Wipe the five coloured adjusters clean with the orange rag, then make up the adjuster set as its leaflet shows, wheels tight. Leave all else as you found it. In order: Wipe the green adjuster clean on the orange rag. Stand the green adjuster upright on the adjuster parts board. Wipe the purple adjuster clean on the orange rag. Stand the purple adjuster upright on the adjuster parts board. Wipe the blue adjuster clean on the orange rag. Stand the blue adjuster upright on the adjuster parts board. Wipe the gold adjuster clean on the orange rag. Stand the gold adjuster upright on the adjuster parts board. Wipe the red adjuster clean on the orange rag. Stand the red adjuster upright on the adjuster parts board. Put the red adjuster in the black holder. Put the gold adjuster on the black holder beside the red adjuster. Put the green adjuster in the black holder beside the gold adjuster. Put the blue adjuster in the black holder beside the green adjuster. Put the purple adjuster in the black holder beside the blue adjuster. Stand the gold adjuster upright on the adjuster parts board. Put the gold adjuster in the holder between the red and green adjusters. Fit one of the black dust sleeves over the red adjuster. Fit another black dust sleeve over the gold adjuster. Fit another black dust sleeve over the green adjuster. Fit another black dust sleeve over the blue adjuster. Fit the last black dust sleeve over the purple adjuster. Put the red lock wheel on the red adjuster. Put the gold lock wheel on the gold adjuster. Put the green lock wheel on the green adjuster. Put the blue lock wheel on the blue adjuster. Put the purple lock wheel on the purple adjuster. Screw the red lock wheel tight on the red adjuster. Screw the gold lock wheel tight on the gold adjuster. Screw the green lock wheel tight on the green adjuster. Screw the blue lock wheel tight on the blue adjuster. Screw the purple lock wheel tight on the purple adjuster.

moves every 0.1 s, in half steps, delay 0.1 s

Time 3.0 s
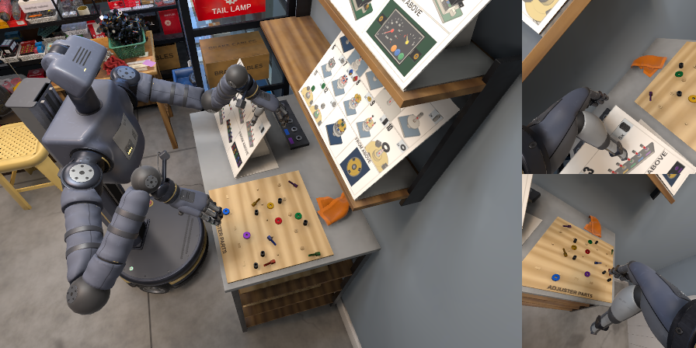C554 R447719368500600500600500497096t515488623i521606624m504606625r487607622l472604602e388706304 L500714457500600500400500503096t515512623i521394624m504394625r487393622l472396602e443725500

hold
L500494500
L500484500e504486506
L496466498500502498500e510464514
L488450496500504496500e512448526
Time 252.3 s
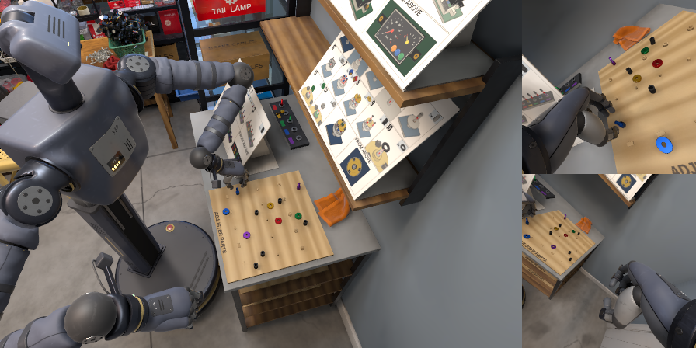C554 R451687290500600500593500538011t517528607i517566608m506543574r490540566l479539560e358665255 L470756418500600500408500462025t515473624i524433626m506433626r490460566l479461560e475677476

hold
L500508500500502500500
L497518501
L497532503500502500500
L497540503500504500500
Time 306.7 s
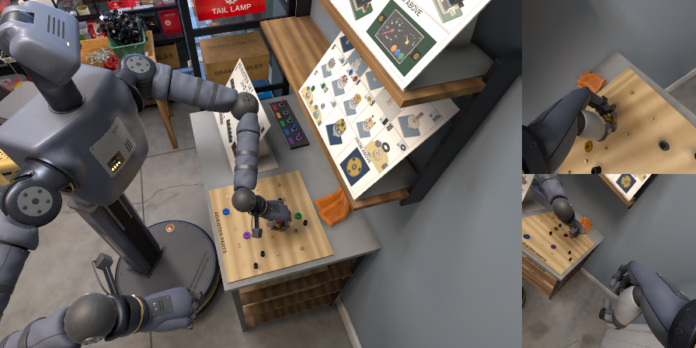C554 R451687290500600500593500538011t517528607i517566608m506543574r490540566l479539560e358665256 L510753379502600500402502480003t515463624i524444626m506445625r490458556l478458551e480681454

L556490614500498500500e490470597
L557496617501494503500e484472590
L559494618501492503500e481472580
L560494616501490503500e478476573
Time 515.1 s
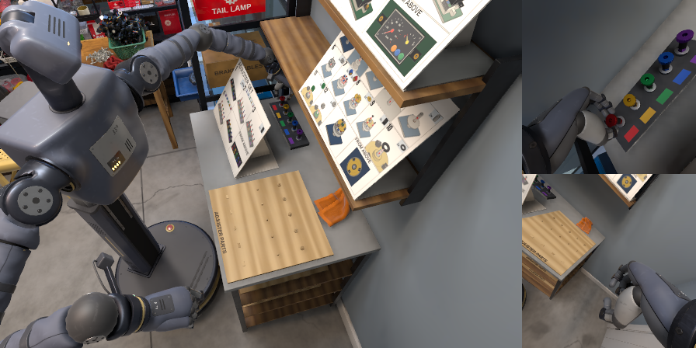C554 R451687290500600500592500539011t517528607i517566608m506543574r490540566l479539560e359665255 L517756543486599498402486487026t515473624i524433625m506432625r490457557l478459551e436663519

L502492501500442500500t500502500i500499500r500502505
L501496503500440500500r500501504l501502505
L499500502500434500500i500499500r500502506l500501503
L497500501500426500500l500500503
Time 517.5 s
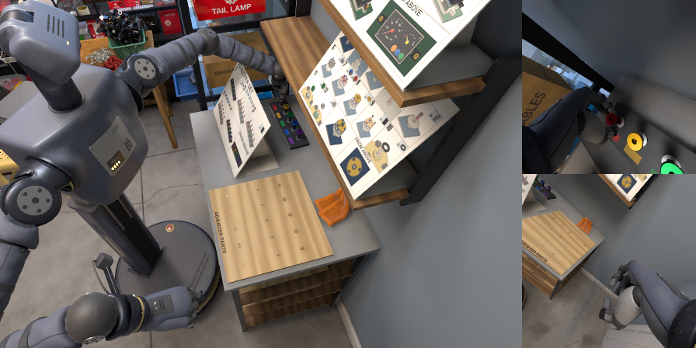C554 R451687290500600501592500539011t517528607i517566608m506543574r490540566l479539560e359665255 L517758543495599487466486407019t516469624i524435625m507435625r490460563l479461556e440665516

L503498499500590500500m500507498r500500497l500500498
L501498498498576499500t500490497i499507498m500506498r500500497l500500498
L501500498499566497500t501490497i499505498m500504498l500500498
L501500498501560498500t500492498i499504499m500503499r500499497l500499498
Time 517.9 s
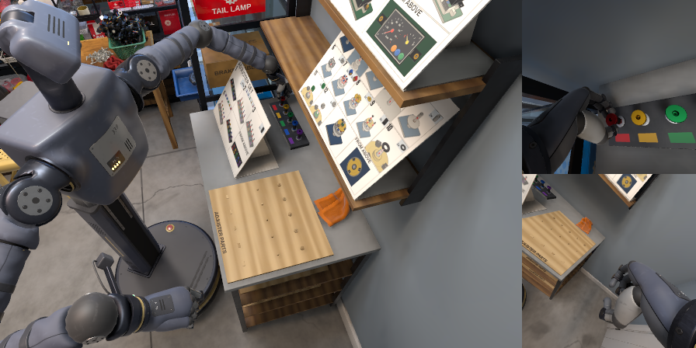C554 R451687290500600501592500538011t517528607i517566608m506543574r490540566l479539560e359665255 L517758543488599492418485445019t515470624i524436625m506436625r490460559l479460553e436663518

L501498498500558500500
L501498498500558500500i499505499l500499499
L501500498500560500500t501491498m500504499r499499499l500499499
L501500498500566500500
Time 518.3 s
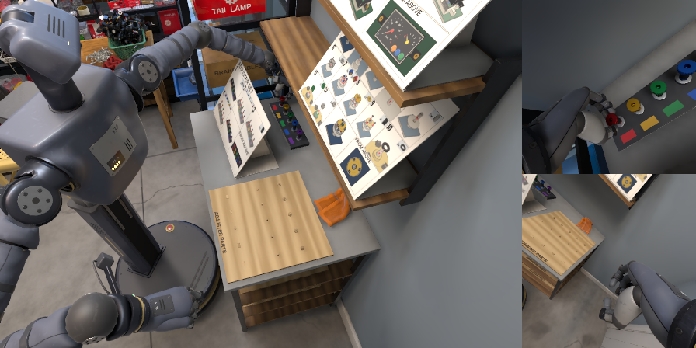C554 R451687290500600501592500538011t517528607i517566608m506543574r490540566l479539560e359665255 L517757543486599498402486484020t515470624i524435625m506435625r490459557l479459552e437665518

L499500497498558499500t500492498r500499499
L499500497499534497500t500493498m500503499r500498499l500499500
Li499504499
Lt500494498
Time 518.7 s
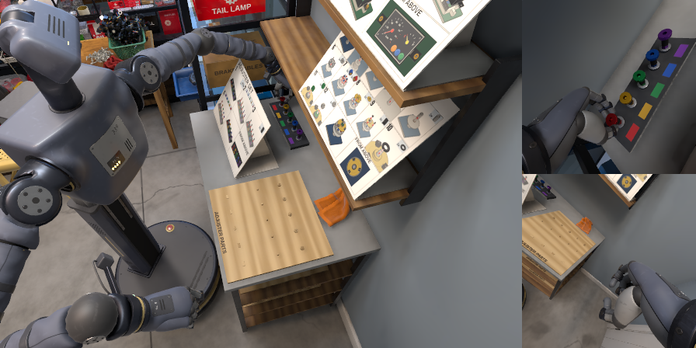C554 R451687290500600500592500538011t517528607i517566608m506543574r490540566l479539560e359665255 L517758542487599502402487516020t515470624i524436625m506435625r490457556l478458551e438669516

hold
L500500500499498502500t500496499i500502499m500502499
L500500500499492502500t500499500i500501500m500501500
L499498502502480501500t500501500i500499500m500499500
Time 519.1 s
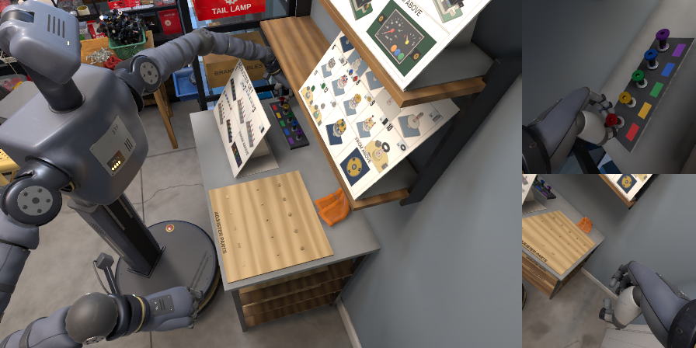C554 R451687290500600500592500538011t517528607i517566608m506543574r490540566l479539560e359665255 L517758542486599501402486515020t515471624i524435625m506435625r490457556l478458551e438669516

L499494502502462501500t500502500i500497500m500497500
L499490502500448500500t500503500i500496500m500496500
L499488502500442500500
L500488500500440500500t500502500i500499500r500501502l500501501
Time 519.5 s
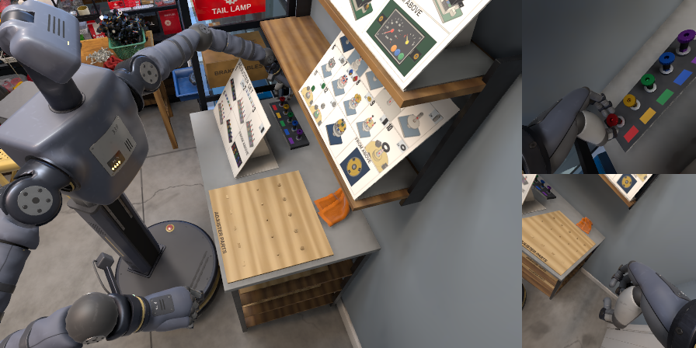C554 R451687290500600500592500539011t517528607i517566608m506543574r490540566l479539560e359665255 L517756543486599498402486486026t515474624i524432625m506432625r490457556l478458551e436663519

L502492501500440500500r500502506l501502505
L499498502500438500500t500501500r500501504l500502503
L499500502500430500500r500503504l501502505
L499500502500422500500i500499500r500502504l500500503
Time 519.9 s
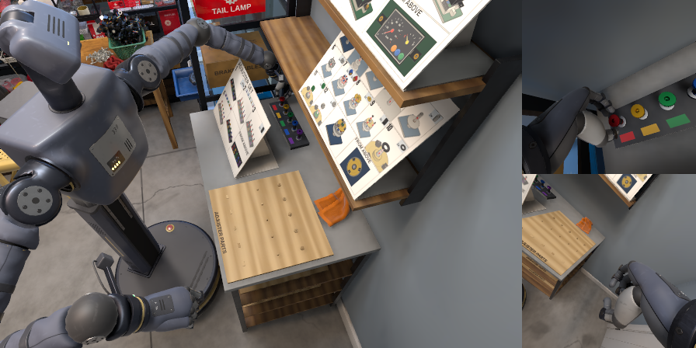C554 R451687290500600500592500539011t517528607i517566608m506543574r490540566l479539560e359665255 L517755543488599492418485445029t515475624i524431625m506431625r490458560l478460555e436661519

L499500502501412498500
L497500503500400500500l500500502
L497502501500394500500r500500502
L497506501500392500500
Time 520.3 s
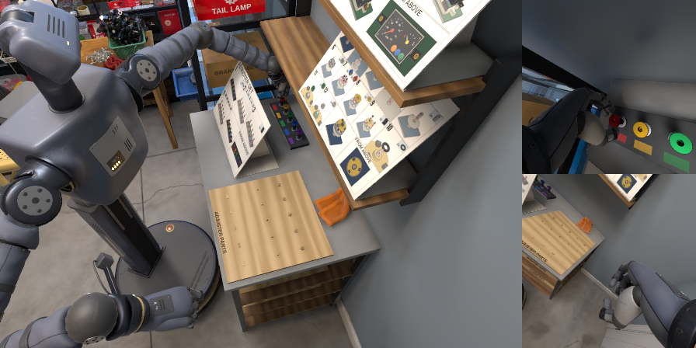C554 R451687290500600500592500538011t517528607i517566608m506543574r490540566l479539560e359665255 L517755543496599486470485406029t515475624i524430625m506431625r490461564l478460558e441667516

L498510499502392501500r500499501l501500501
L496514499499392502500r500499501e572548437
L498512495499418502500
L500504496499462502500
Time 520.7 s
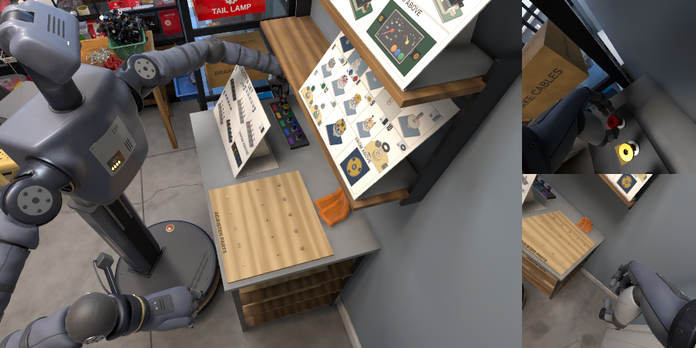C554 R451687290500600500592500538011t517528607i517566608m506543574r490540566l479539560e359665255 L516757544507599487544486412029t515475624i524430625m506431625r490460566l479461559e453676505

hold
L497500501500500500500
hold
hold
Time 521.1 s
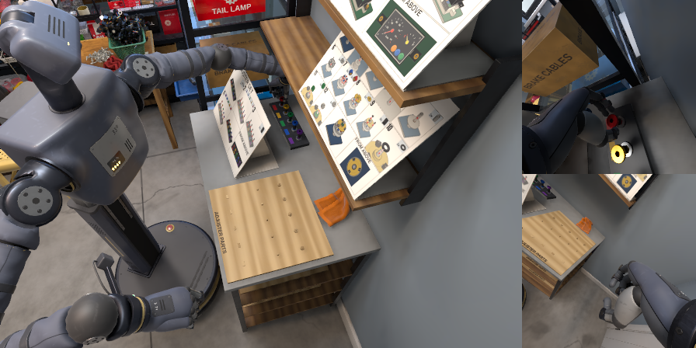C554 R451687290500600500592500539011t517528607i517566608m506543574r490540566l479539560e359665255 L516757543507599488552486416029t515475624i524430625m506431625r490460566l479460559e454676503

hold
L501500498
L501500498
L502500501
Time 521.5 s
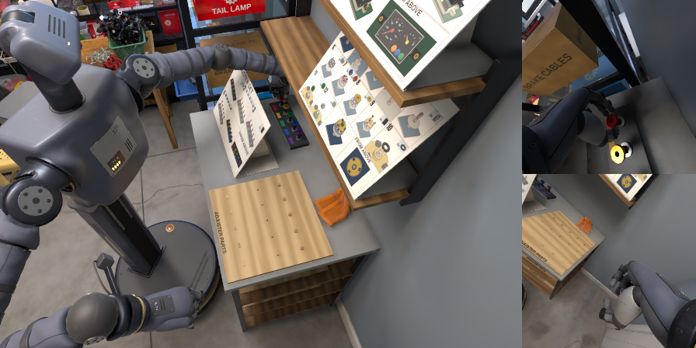C554 R451687290500600501592500538011t517528607i517566608m506543574r490540566l479539560e359665255 L516758543507599488552486416029t515475624i524430625m506431625r490460566l479460559e454676503

hold
hold
hold
L500498500500504500500t500495500i500504500m500505500
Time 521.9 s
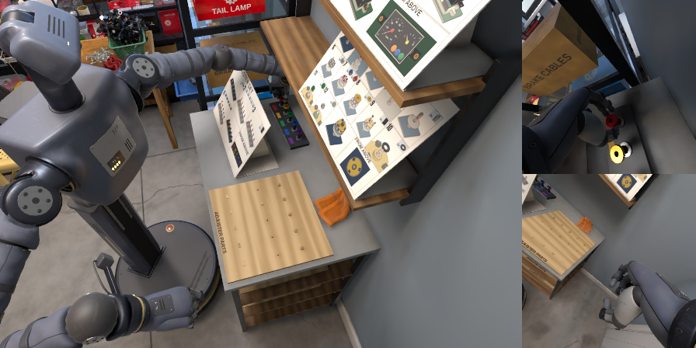C554 R451687290500600501592500538011t517528607i517566608m506543574r490540566l479539560e359665255 L517758543507599488552486416029t515475624i524430625m506431625r490460566l479460559e455677503

L500498500500514500500
L499500502500550500500i500504500
L502502501500586500500t501497499i499501500
L502500501500604500500t501490497i499504499m500504498r500500497l500500498
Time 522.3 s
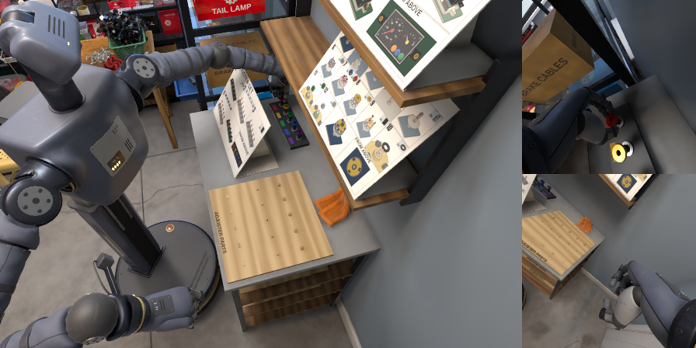C554 R451687290500600501592500539011t517528607i517566608m506543574r490540566l479539560e359665255 L517758543504599487529486405022t515472624i524434625m506435625r490460566l479460559e448673509

L501498498498608499500t501483495i499507498m500507497
L503498499498608499500t501482494i499508497m500508496r500500497l500500497
L503498497498606499500t501482494i499510497m500509496r500500497
L503498497501594498500t501484495m500509497r500500497l501499498
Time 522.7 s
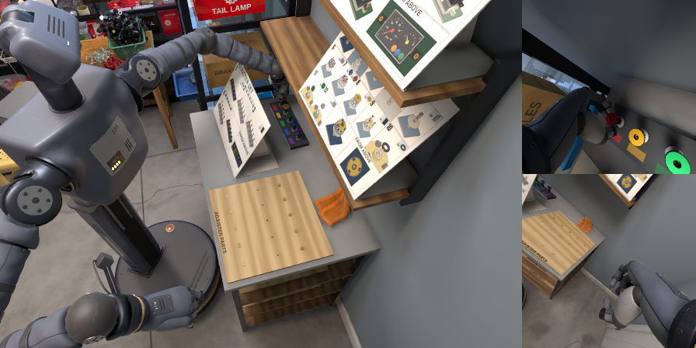C554 R451687290500600501592500539011t517528607i517566608m506543574r490540566l479539560e359665255 L517758543492599487454485413018t516469623i524434625m506436625r490460563l479460557e438665517

L501498498499580497500t500485495r500500497l501499498
L500498500498568499500i498508498r500500497l500499498
L502500501501562498500t500486496m500508497l500500498
L503500499501558498500t500487496i499507498m500507497r500499497l500500498
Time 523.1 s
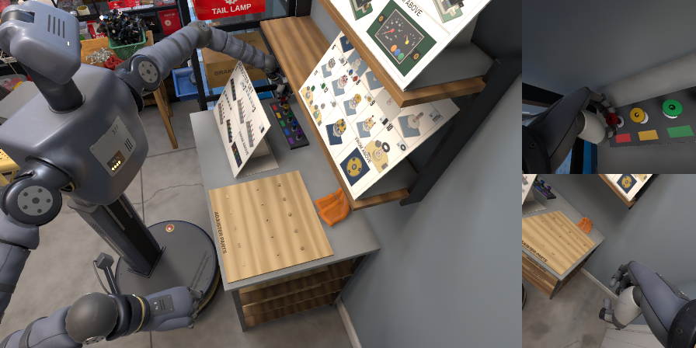C554 R451687290500600501592500538011t517528607i517566608m506543574r490540566l479539560e359665255 L517758543487599493414485452018t515469624i524435625m506436625r490460559l479459554e436663518

L501500498500558500500t500488497m500507498l500499498
L499500497500560500500t500489497i499506499m500506498l500499498
L499498497500566500500t500490497r499499499
L499498497500564500500i499505499m500505498
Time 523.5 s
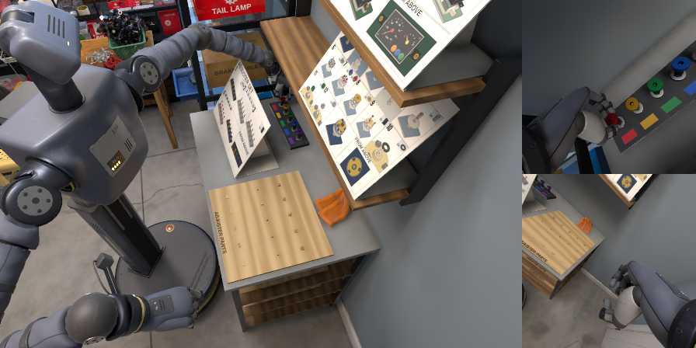C554 R451687290500600501592500538011t517528607i517566608m506543574r490540566l479539560e359665255 L517758543486599499401486492019t515469624i524435625m506436625r490459557l478458552e437667518

L499500497498540499500t500491498i499505499r500499499
L501500498500516500500t500492498i499504499r500498499
Lt500493498m500504499
L498500499500500500500
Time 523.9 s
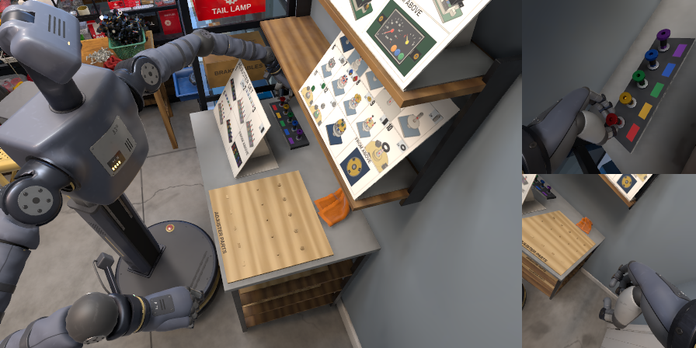C554 R451687290500600500592500538011t517528607i517566608m506543574r490540566l479539560e359665255 L517758542486599502402486517019t515470624i524435625m506436625r490457556l478458551e438671516

Li500503499m500503499
Lt500493498
L500500500
Lm500504498
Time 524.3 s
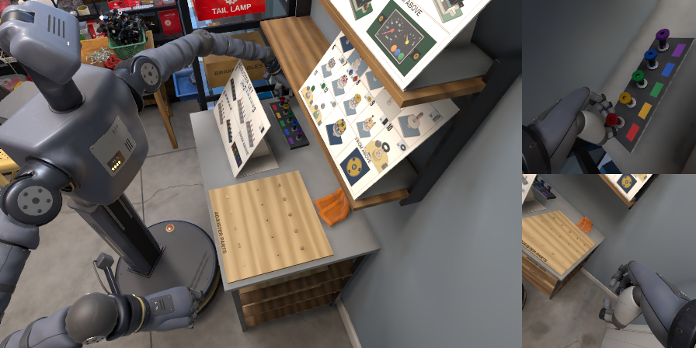C554 R451687290500600500592500538011t517528607i517566608m506543574r490540566l479539560e359665255 L517758542486599502402486517020t515470624i524435625m506436625r490457556l478458551e438671516

L500500500500496500500t500497499i500502499m500502499
L500500500500490500500t500501500i500499500m500499500
L499498502500474500500t500501500i500498500m500498500
L499492502500454500500t500502500i500497500m500497500
L499488502500442500500t500503500i500497500m500497500
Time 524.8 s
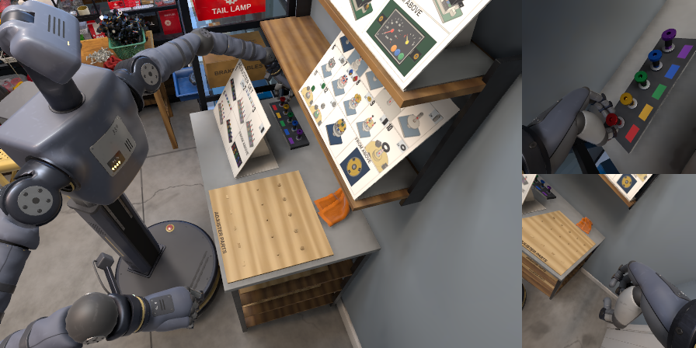C554 R451687290500600500592500539011t517528607i517566608m506543574r490540566l479539560e359665255 L517757543486599500401486503023t515472624i524433625m506434625r490457556l478458551e436667518

L499486502500440500500
L502490501500440500500t500502500m500498500r500502504l500501501
L502496501500440500500r500501503l500502505
L499500502500436500500t500501500i499500500r500502507l500501504
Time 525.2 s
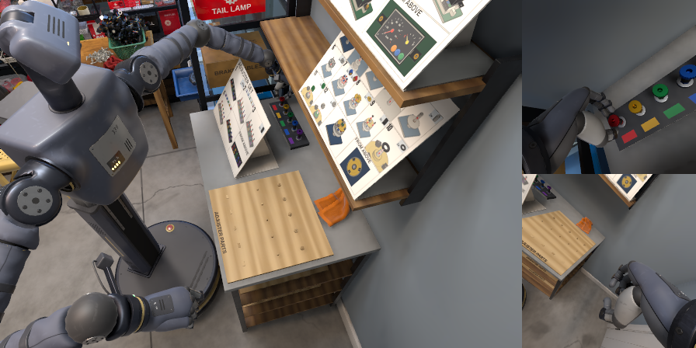C554 R451687290500600500592500538011t517528607i517566608m506543574r490540566l479539560e359665255 L517755543487599494409486461028t515474624i524431625m506431625r490458558l478459552e435662519

L499500502500426500500r500500504l500501503
L499498502500418500500r500500504l500500502
L499498502500406500500r500500502
L497500501500398500500r500500502l501500502
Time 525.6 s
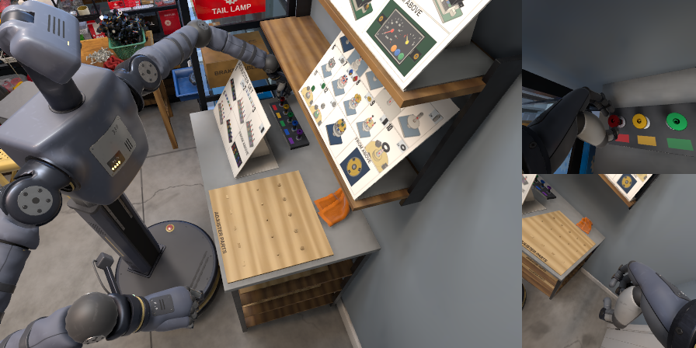C554 R451687290500600500592500539011t517528607i517566608m506543574r490540566l479539560e359665255 L517755543492599488443486419029t515475624i523431625m506431625r490459563l478460556e438664518

L497506501502394501500r500500502
L497510501501392503500r500500502l500500502e557546455
L496514499499392502500r500501501l500500502
L499512497500400500500r500501501
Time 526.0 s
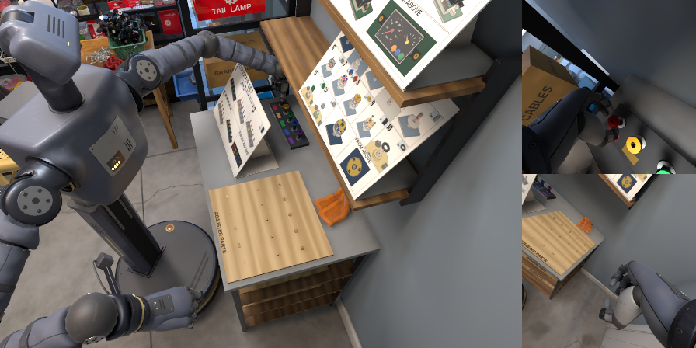C554 R451687290500600500592500538011t517528607i517566608m506543574r490540566l479539560e359665255 L517756544502599486516486402029t515475624i523431625m506431625r490459566l478460558e448674509

L498510495500436500500l501501501
L498504495499474502500
hold
L497500501
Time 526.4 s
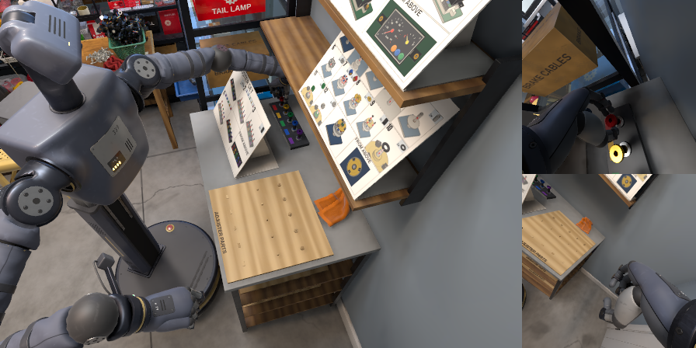C554 R451687290500600500592500538011t517528607i517566608m506543574r490540566l479539560e359665255 L517758543507599488553486416029t515475624i523431625m506431625r490460566l479461560e455678503

hold
L500500500500502500500t500497500i500503500m500504500
L501500498500504500500i500504500
L500500500500514500500t500497500m500505500
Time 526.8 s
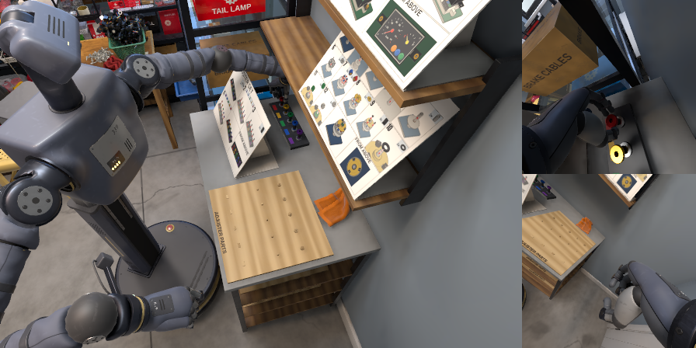C554 R451687290500600500592500538011t517528607i517566608m506543574r490540566l479539560e359665255 L517758543507599488552486416026t515474624i523432625m506433625r490460566l479461560e454678503

L501500503500550500500t500501500i500499500m500501500
L501500503500586500500t501488497i500505499m500505498r500500498l500499498
L502498501498604499500t502477493i499510497m499510496r500500497l500500497
L503498499498608499500t503470489i498515496m499514494l501500497
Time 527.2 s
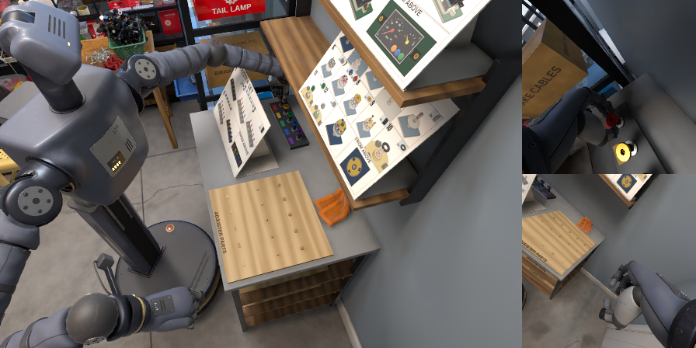C554 R451687290500600501592500539011t517528607i517566608m506543574r490540566l479539560e359665255 L517758543501599486511486402020t515470623i524434625m506436625r490460565l479461559e445672512

L503498499499608497500t503474490r500500497l501500497
L503498497499606497500t502477492r500500497
L503498497500594500500t501481493i498513496m500511496r500500497l500500498
L501498498500580500500t500484495i499510497m501508497r500500497l500500498
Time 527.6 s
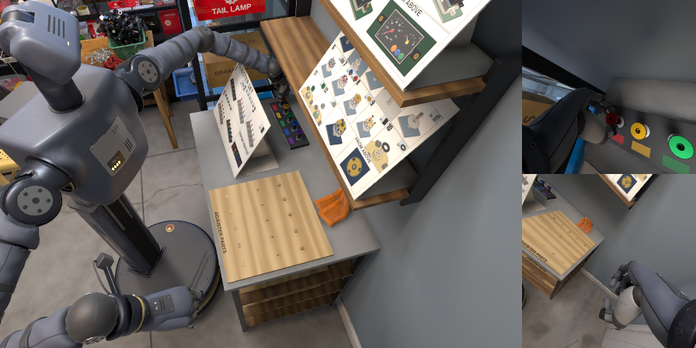C554 R451687290500600501592500539011t517528607i517566608m506543574r490540566l479539560e359665255 L517758543491599489439486422017t516468624i524435625m505437624r490460562l479461555e437665518

L501500498499570497500t500487496i499508498m501506498l500500498
L501500498499564497500t500490497i499506498m501505498r500499497l500499498
L501498498500560500500t499493498i499504499m500503499l500499498
L501498498500560500500t499494498
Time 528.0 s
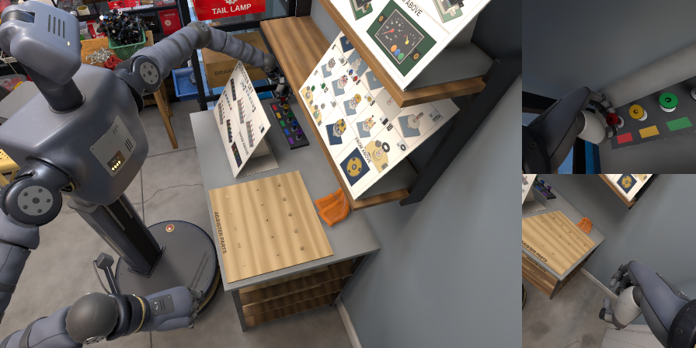C554 R451687290500600501592500538011t517528607i517566608m506543574r490540566l479539560e359665255 L517758543487599495409486461019t515470624i524435625m506436625r490460558l479460553e436664519

L501500498500562500500r499499499l500499499
L501500498500566500500i499505499l500499499
L501500498498562499500t500491498i499506499m500505499r500499499
L499500497499538497500t501489497i499506498m500505498r500499499l500499499
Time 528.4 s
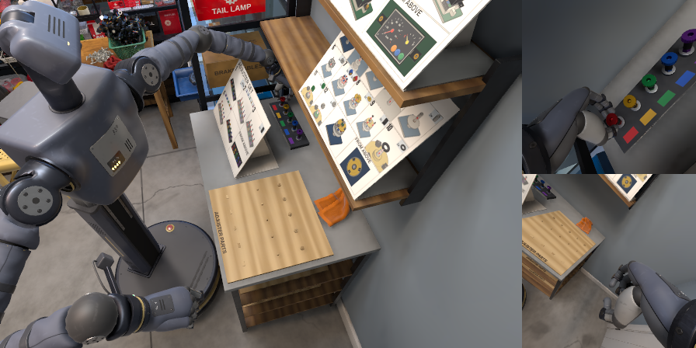C554 R451687290500600501592500538011t517528607i517566608m506543574r490540566l479539560e359665255 L517758542486599501401486506020t515470624i524435625m506436625r490459557l478459551e437671516

hold
Lt501490497r500499499
L500498500i499505499
Lt500493498i499503499m500503499
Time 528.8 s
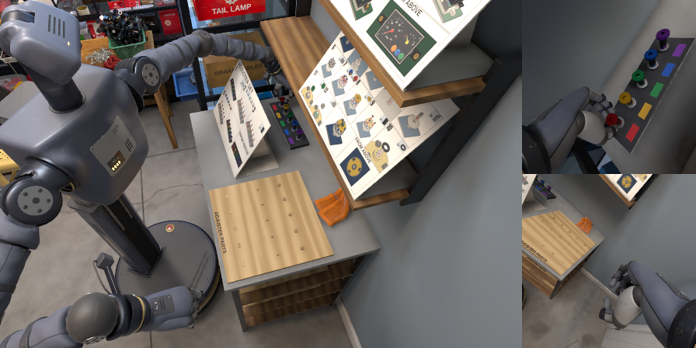C554 R451687290500600500592500538011t517528607i517566608m506543574r490540566l479539560e359665255 L517758542487599502402487516019t515470624i524435625m506437625r490458556l478458551e437671516

L500500500499494502500t500498500i500501500m500501500
L500498500501482503500t500501500i500499500m500499500
L499494502502460501500t500502500i500498500m500498500
L499490504500444500500t500503500i500497500m500497500
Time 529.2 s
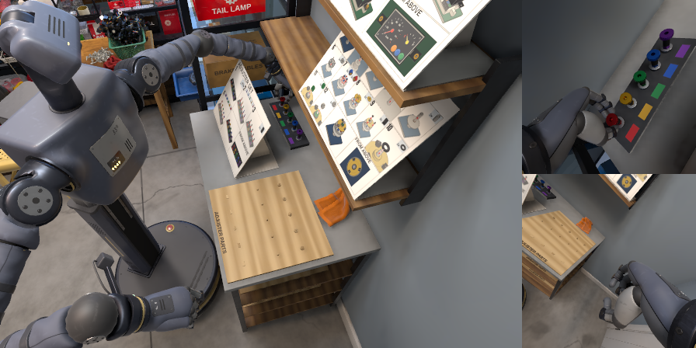C554 R451687290500600500592500538011t517528607i517566608m506543574r490540566l479539560e359665255 L517758542486599501401486507022t515472624i524434625m506436625r490457556l478458551e436668517

L499488502500438500500t500502500
L502488501500438500500i500499500m500497500r500501501l500501501
L502492501501438498500t500501500r500501502l500502504
L499498502500438500500t500502500m500498500r500502506l501503504
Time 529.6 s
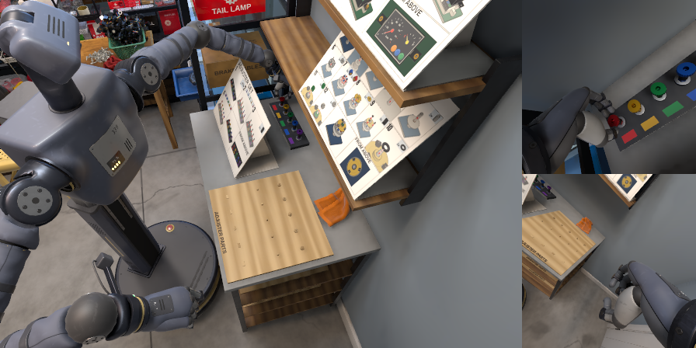C554 R451687290500600500592500538011t517528607i517566608m506543574r490540566l479539560e359665255 L517755543487599495408486464027t515474624i524432625m506432625r490458556l478459551e435663519

L497500501500430500500i500499500l501501505
L499500502500420500500
L499500502500408500500r500500502l500500502
L499500502500400500500r500500502l500500502
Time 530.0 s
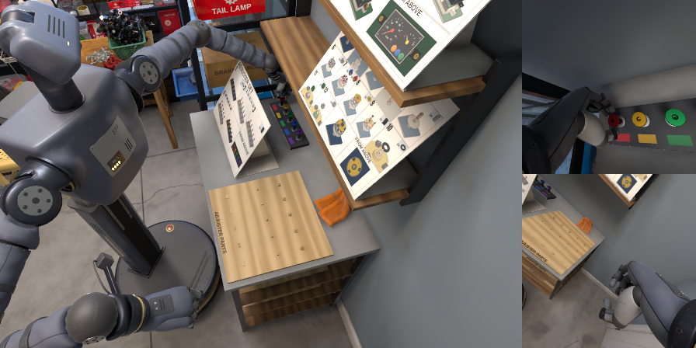C554 R451687290500600500592500539011t517528607i517566608m506543574r490540566l479539560e359665255 L517755543491599489439486422029t514475624i524431625m506431625r490460562l479460556e437665518

L499502502500394500500r500500502
L497506501500392500500r500500502l500500502
L496512500499392502500r500500502e560548448
L496516499499394502500r500500502
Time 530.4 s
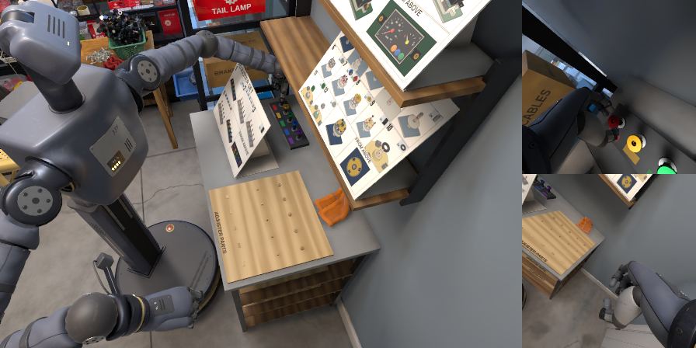C554 R451687290500600500592500538011t517528607i517566608m506543574r490540566l479539560e359665255 L517756543502599486511486402030t514476624i524431625m506431625r490460564l478461559e446674510

L498510495499424502500
L498506495499466502500
hold
hold
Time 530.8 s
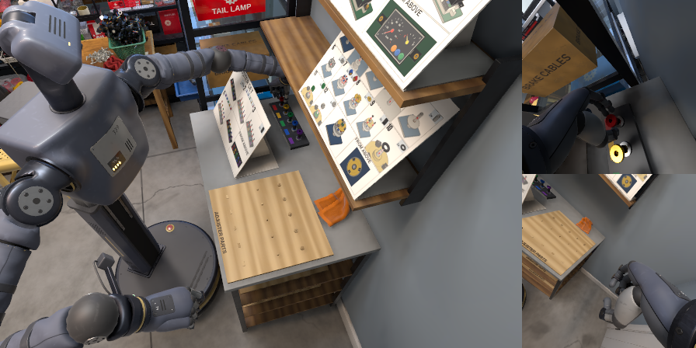C554 R451687290500600501592500538011t517528607i517566608m506543574r490540566l479539560e359665255 L517758543507599488552486416030t514476624i524431625m506431625r490460566l478461559e454679503

hold
L501502498
hold
L499502497
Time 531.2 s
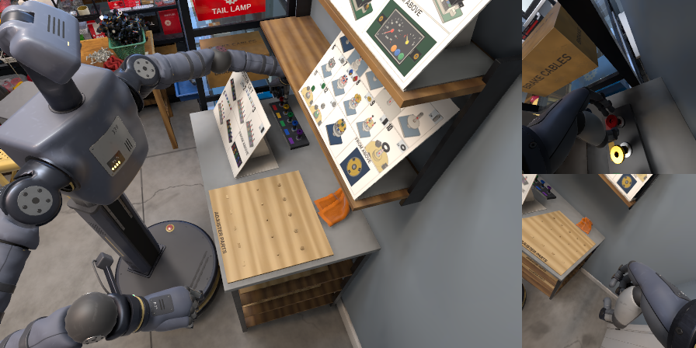C554 R451687290500600500592500539011t517528607i517566608m506543574r490540566l479539560e359665255 L517758543507599488552486416030t514476624i524431625m506431625r490460566l478461559e454679503

hold
hold
hold
L500500500500504500500t501499500i500501500m500501500
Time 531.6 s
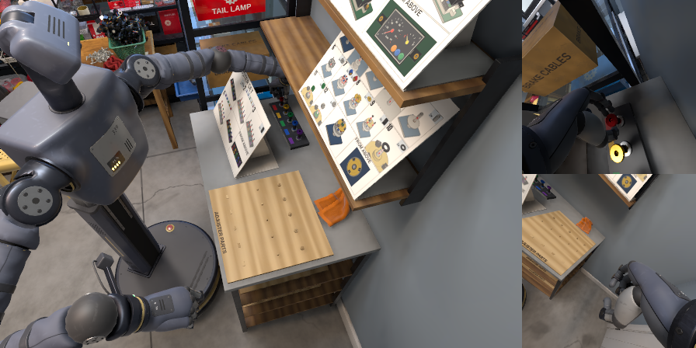C554 R451687290500600500592500538011t517528607i517566608m506543574r490540566l479539560e359665255 L517758543507599488552486416030t514476624i524431625m506431625r490460566l478461559e454679503

L500500500500514500500t501496500i500504500m500504500
L502500501500548500500
L502498501500586500500i500504500m500504500
L502498501500604500500t500496499
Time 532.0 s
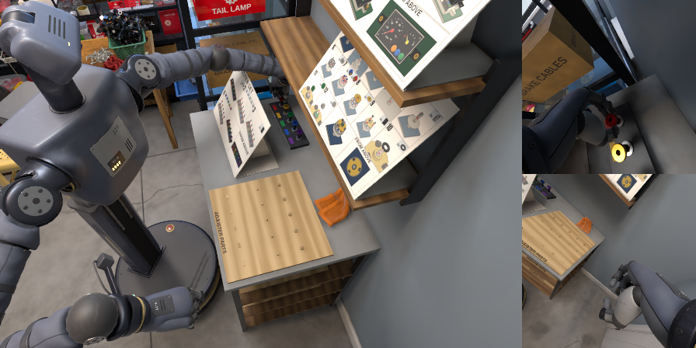C554 R451687290500600501592500539011t517528607i517566608m506543574r490540566l479539560e359665255 L517758543504599486530486406023t515473624i524434625m506434625r490460566l478461559e447676509

L502498501500606500500t501484495i499508498m500507497r500500498l501500498
L503500497498608499500t502472490i498513496m500512495r500500497
L503500497498606499500t502474491l501499497
L503498497499594497500t502477492i498513496m499513495r500500497
